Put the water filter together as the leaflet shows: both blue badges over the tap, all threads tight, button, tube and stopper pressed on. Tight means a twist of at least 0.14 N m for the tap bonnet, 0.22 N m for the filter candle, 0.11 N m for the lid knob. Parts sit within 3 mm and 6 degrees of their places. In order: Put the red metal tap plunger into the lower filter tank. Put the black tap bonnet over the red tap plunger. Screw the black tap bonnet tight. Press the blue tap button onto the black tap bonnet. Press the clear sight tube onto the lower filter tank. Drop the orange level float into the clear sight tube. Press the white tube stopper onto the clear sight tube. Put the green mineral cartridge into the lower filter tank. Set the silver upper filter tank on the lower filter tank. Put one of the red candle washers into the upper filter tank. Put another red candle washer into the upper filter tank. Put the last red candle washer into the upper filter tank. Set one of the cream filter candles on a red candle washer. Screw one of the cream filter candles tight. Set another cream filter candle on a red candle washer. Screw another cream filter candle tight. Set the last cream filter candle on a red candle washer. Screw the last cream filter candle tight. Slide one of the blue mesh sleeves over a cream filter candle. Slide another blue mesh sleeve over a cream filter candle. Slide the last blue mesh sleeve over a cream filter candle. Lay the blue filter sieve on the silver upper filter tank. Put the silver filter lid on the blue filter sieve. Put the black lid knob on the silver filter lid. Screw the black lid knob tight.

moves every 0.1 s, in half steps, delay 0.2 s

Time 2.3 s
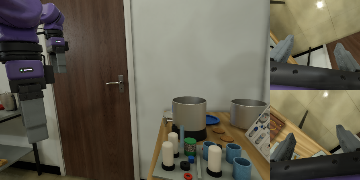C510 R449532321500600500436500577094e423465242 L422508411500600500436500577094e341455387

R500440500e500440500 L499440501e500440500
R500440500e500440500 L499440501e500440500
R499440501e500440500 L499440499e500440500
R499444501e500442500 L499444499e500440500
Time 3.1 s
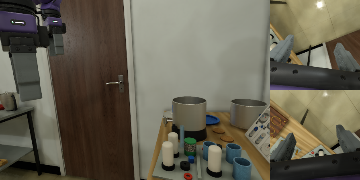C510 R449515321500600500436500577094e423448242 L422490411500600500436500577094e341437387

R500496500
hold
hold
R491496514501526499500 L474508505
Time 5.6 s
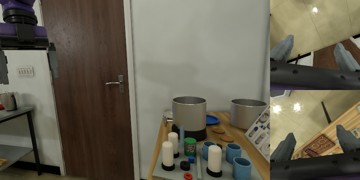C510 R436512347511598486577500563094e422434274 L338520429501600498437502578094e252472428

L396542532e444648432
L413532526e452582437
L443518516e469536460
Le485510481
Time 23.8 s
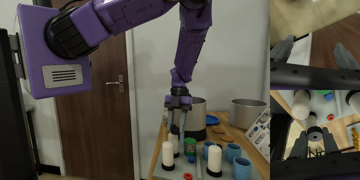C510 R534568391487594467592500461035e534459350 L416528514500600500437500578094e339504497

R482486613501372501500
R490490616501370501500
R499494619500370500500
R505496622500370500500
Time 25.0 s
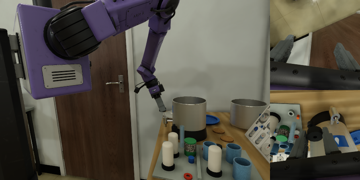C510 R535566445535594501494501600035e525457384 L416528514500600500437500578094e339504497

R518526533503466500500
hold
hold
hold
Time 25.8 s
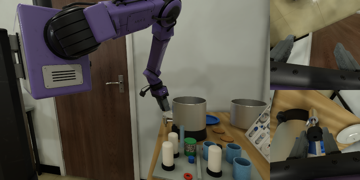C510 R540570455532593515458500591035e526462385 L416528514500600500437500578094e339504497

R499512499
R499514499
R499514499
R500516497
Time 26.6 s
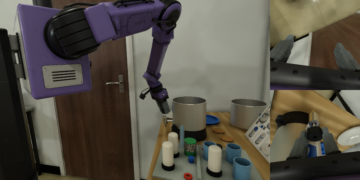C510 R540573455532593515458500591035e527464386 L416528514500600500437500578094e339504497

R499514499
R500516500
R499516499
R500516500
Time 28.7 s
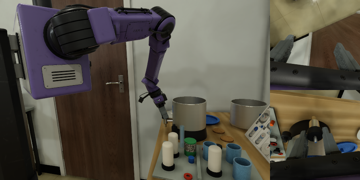C510 R539581455535594495513501599035e523473396 L415528514500600500437500578094e339504497

R499502499501642499500
R499502499501632499500
R500502500501614499500
R500502500501580499500
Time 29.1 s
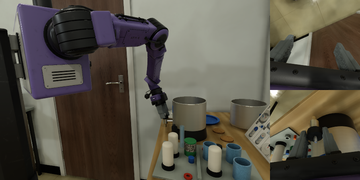C510 R539581455522593472577501564035e518481402 L416528514500600500437500578094e339504497

R500502500501546499515
R500502500501518499508
hold
hold
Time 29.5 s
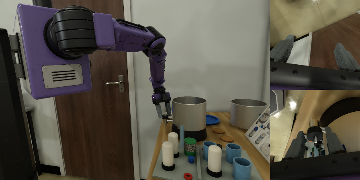C510 R539581454512593466594500535050e517486403 L416528514500600500437500578094e339504497

R501498501500494500500
R503498500500466500500
R503498500500430500500
R503498500500390500500
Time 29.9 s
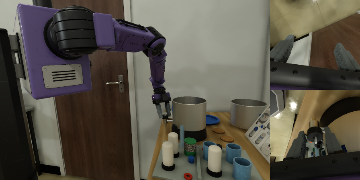C510 R539581455513594467593500537043e517485403 L416528514500600500437500578094e339504497

R503498500500362500500e520436475
R501498501500346500500
R499498501500338500500
R499500501500336500500
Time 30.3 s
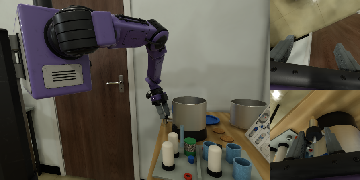C510 R540581455530593481553500585043e520477400 L416528514500600500437500578094e339504497

R497500503500336500500
R496500501500348500500
R496500501500370500500
R497498500500410500500
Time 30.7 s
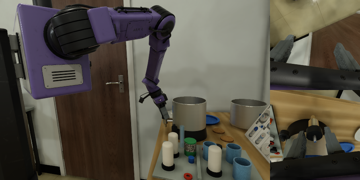C510 R540581455534593510471500596043e525469391 L416528514500600500437500578094e339504497

R497500500500450500489
R500498500
R499500501500494500500
hold
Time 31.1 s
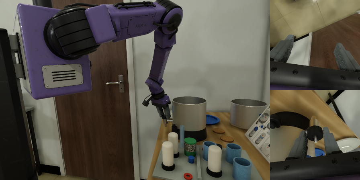C510 R540581455528593523436500577035e528468386 L416528514500600500437500578094e339504497

R500500500500506500500
R500500500500534500496
R500500500500570500500
R501500499500610500500
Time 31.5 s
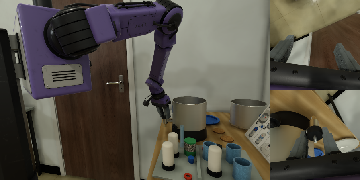C510 R540581455528593522438500579035e528468386 L416528514500600500437500578094e339504497

R501500499500638500500
R501500499500656500500
R500500497501664499500
R500500497501666499500
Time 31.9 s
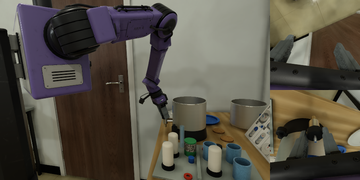C510 R540581455535594501496501600035e524471394 L415528514500600500437500578094e339504497

R499500499501664499500
R499500499501652499500
R497500500501632499500
R497500500501592499500
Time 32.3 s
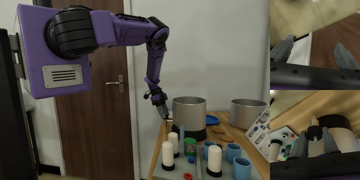C510 R539581454524593474573501569035e519480401 L416528514500600500437500578094e339504497

R499500501501552499515
R500500500501522499508
R500500500
hold
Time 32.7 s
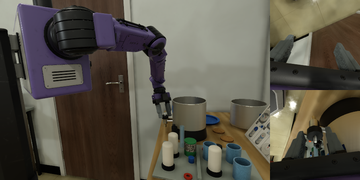C510 R539581454512593467594500535045e517485403 L416528514500600500437500578094e339504497

R500500500500494500500
R503500500500466500500
R503500500499430499500
R503500500499390499500
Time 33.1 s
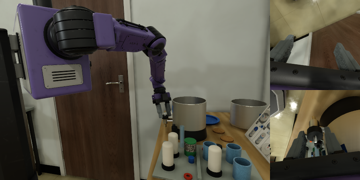C510 R539581454513594467593500537043e517485403 L416528514500600500437500578094e339504497

R501500501500362500500e519438476
R501498501500346500500
R500498503500338500500
R499500501500336500500
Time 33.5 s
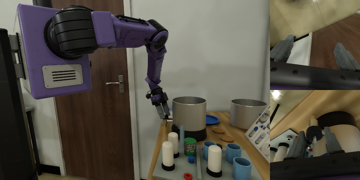C510 R540581455531593481553500585043e520477400 L416528514500600500437500578094e339504497

R497500503500336500500
R496500501499348501500
R496500501499368501500
R496500501500410500500
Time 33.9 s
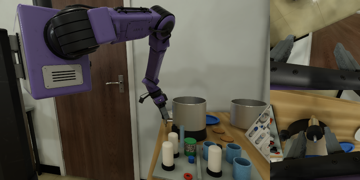C510 R540581455534593510471500596043e525469391 L416528514500600500437500578094e339504497

R499500501500450500489
hold
hold
hold
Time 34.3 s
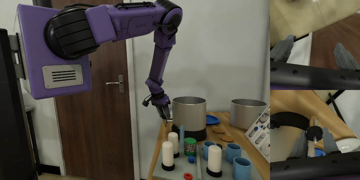C510 R539581455528593522436500577035e528468386 L416528514500600500437500578094e339504497

R500498500500500500496
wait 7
R501498499500534500500
R501498499500570500500
R503498497500612500500
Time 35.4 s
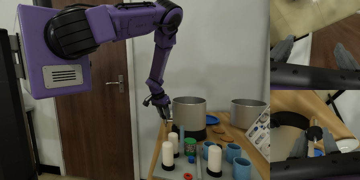C510 R539581455528594522437500578035e528468386 L416528514500600500437500578094e339504497

R503498497501640499500
R503498497501656499500
R500498497501664499500
R499498496501666499500
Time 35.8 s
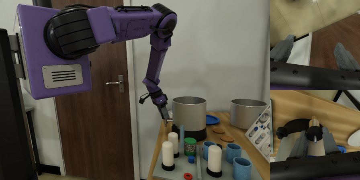C510 R540581455535594501496500600035e524471394 L415528514500600500437500578094e339504497

R499498496501664499500
R499498496500652500500
R497498497499632499500
R499498499499590499500
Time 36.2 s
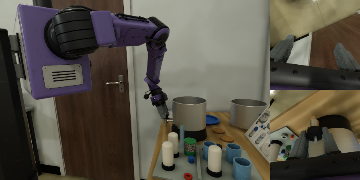C510 R540581455524594474573500568035e519480401 L416528514500600500437500578094e339504497

R499498499499552499515
R500498500501520499508
R500498500501506499500
hold
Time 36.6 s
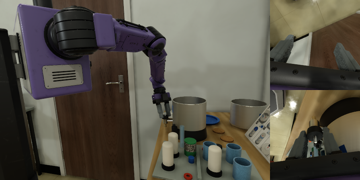C510 R539581454512593466594500534043e517485403 L416528514500600500437500578094e339504497

R500500500500494500500
R500500500500466500500
R501500499500430500500
R503500500500390500500
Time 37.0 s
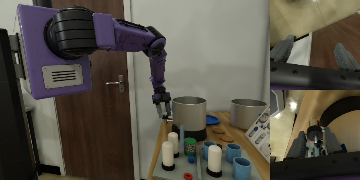C510 R539581455513594467593500537043e517485403 L416528514500600500437500578094e339504497

R503500500500362500500
R501498501500344500500e526434463
R500500503500338500500
R500500503500334500500
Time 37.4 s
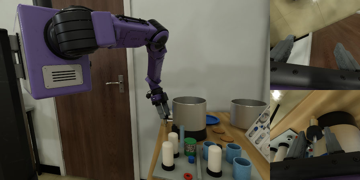C510 R540581455530593481553500585043e521477399 L416528514500600500437500578094e339504497

R497500503500338500500
R496500501500350500500
R496498501500370500500
R497498500500410500500
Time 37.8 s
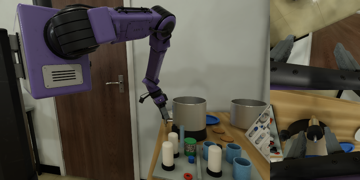C510 R540581455534593510471500596043e525470391 L416528514500600500437500578094e339504497

R497500500500448500489
hold
hold
R500500500
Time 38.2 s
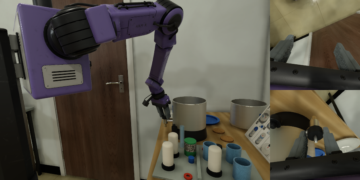C510 R540581455528593523436500577035e528468386 L416528514500600500437500578094e339504497

R500500500500506500500
R500500500500534500496
R501500499500570500500
R501500499500610500500
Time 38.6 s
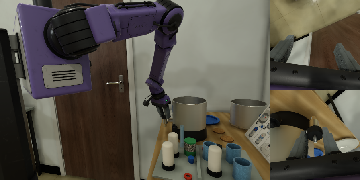C510 R540581455528593522438500578035e528468386 L416528514500600500437500578094e339504497

R503500497500638500500
R503500497500656500500
R500500497501664499500
R500500497501666499500
